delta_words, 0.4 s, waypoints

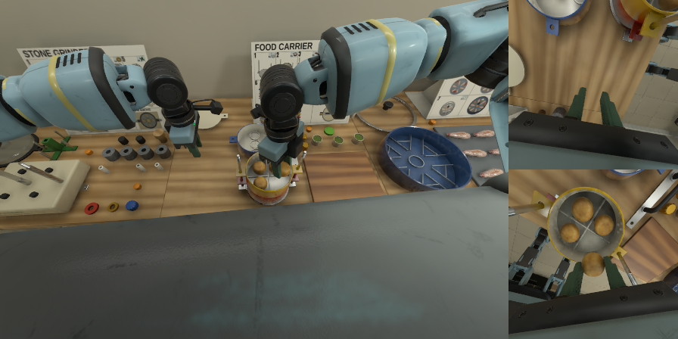R 76 391 230, 15 98 -13, 63 0 78, 38. L -172 411 307, 0 100 0, 5 0 -100, 27. Base. Head -6 60. Camera 558, 0 87 50, 100 0 0

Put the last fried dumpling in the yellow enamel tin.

R left 1 down 21 tipaway 0 close 1 L right 0 B500500500 E501500
